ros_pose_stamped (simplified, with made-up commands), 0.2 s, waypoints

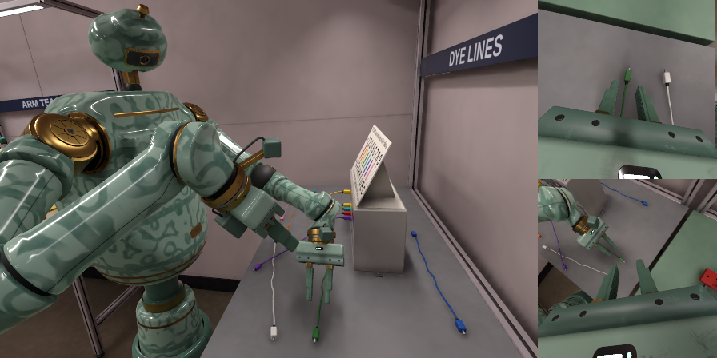R 440 -232 305, 44 44 -78, 71 -70 1, 30. L 480 -79 73, -3 -61 -79, -100 6 -1, 30. Base. Camera 531 -639 528, -24 93 -28, 97 23 -8
right_pose: {position: {x: 0.4402, y: -0.2322, z: 0.3050}, orientation: {x: -0.869, y: -0.366, z: -0.309, w: 0.126}}
right_gripper: {position: 0.0300}
left_pose: {position: {x: 0.4801, y: -0.0791, z: 0.0735}, orientation: {x: 0.649, y: -0.690, z: 0.223, w: 0.232}}
left_gripper: {position: 0.0300}
base: {forward: 0.0000, left: 0.0000, turn_left: 0.000}

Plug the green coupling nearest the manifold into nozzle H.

right_pose: {position: {x: 0.4402, y: -0.2323, z: 0.3049}, orientation: {x: -0.869, y: -0.365, z: -0.309, w: 0.125}}
left_pose: {position: {x: 0.4807, y: -0.0613, z: 0.0993}, orientation: {x: 0.648, y: -0.690, z: 0.221, w: 0.235}}
base: {forward: 0.0002, left: 0.0000, turn_left: 0.000}
